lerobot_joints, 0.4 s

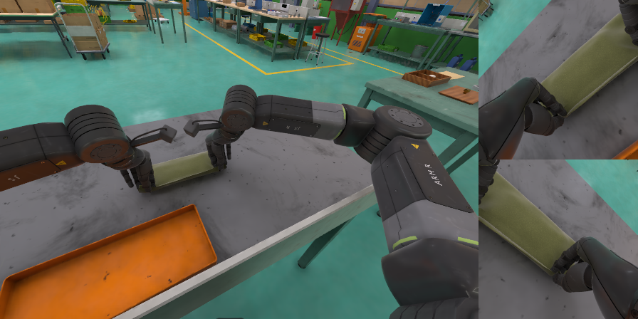R joints 102 44 -89 106 -105 77 -125, 521 -150 32, -22 0 -98, 96 16 -22, 0, tips 10 42 124, 20 52 125, 4 58 128, -13 56 123, -30 58 111. L joints 105 27 -92 102 -108 80 -106, 514 40 31, -21 -2 -98, -97 7 21, 0, tips 9 -40 124, 20 -48 125, 4 -57 126, -14 -56 123, -30 -56 111. Torso joints 190. Base. Camera 151 -36 428, 65 -32 -69, -39 -92 6
{"right_j1.pos": 102.3, "right_j2.pos": 44.3, "right_j3.pos": -88.6, "right_j4.pos": 105.6, "right_j5.pos": -104.9, "right_j6.pos": 76.8, "right_j7.pos": -125.3, "right_grip.pos": 0, "right_thumb_x.pos": 9.8, "right_thumb_y.pos": 42.4, "right_thumb_z.pos": 124.0, "right_index_x.pos": 20.5, "right_index_y.pos": 52.1, "right_index_z.pos": 125.2, "right_middle_x.pos": 3.8, "right_middle_y.pos": 57.7, "right_middle_z.pos": 127.5, "right_ring_x.pos": -13.2, "right_ring_y.pos": 55.7, "right_ring_z.pos": 123.1, "right_little_x.pos": -29.6, "right_little_y.pos": 58.0, "right_little_z.pos": 110.9, "left_j1.pos": 104.9, "left_j2.pos": 27.0, "left_j3.pos": -92.0, "left_j4.pos": 101.7, "left_j5.pos": -107.5, "left_j6.pos": 79.8, "left_j7.pos": -106.5, "left_grip.pos": 0, "left_thumb_x.pos": 9.2, "left_thumb_y.pos": -39.8, "left_thumb_z.pos": 123.6, "left_index_x.pos": 20.2, "left_index_y.pos": -48.5, "left_index_z.pos": 125.0, "left_middle_x.pos": 3.7, "left_middle_y.pos": -57.3, "left_middle_z.pos": 126.1, "left_ring_x.pos": -13.5, "left_ring_y.pos": -56.5, "left_ring_z.pos": 123.2, "left_little_x.pos": -29.9, "left_little_y.pos": -56.5, "left_little_z.pos": 110.8, "t1.pos": 190.4, "forward.pos": 0.0, "left.pos": 0.0, "turn_left.pos": 0.0}

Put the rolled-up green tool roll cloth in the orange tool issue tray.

{"right_j1.pos": 105.3, "right_j2.pos": 44.9, "right_j3.pos": -88.4, "right_j4.pos": 105.9, "right_j5.pos": -102.7, "right_j6.pos": 77.5, "right_j7.pos": -126.2, "right_grip.pos": 59, "right_thumb_x.pos": 15.4, "right_thumb_y.pos": 11.1, "right_thumb_z.pos": 124.6, "right_index_x.pos": 20.8, "right_index_y.pos": 82.9, "right_index_z.pos": 125.2, "right_middle_x.pos": 3.8, "right_middle_y.pos": 81.8, "right_middle_z.pos": 125.1, "right_ring_x.pos": -12.7, "right_ring_y.pos": 82.6, "right_ring_z.pos": 121.7, "right_little_x.pos": -27.8, "right_little_y.pos": 84.7, "right_little_z.pos": 109.0, "left_j1.pos": 107.0, "left_j2.pos": 27.5, "left_j3.pos": -90.6, "left_j4.pos": 102.6, "left_j5.pos": -105.7, "left_j6.pos": 81.4, "left_j7.pos": -106.8, "left_grip.pos": 59, "left_thumb_x.pos": 15.2, "left_thumb_y.pos": -10.7, "left_thumb_z.pos": 124.1, "left_index_x.pos": 21.1, "left_index_y.pos": -82.3, "left_index_z.pos": 125.5, "left_middle_x.pos": 3.7, "left_middle_y.pos": -82.9, "left_middle_z.pos": 125.5, "left_ring_x.pos": -12.6, "left_ring_y.pos": -83.2, "left_ring_z.pos": 121.9, "left_little_x.pos": -27.8, "left_little_y.pos": -84.6, "left_little_z.pos": 109.3, "t1.pos": 190.0, "forward.pos": -0.1, "left.pos": 0.1, "turn_left.pos": 0.0}
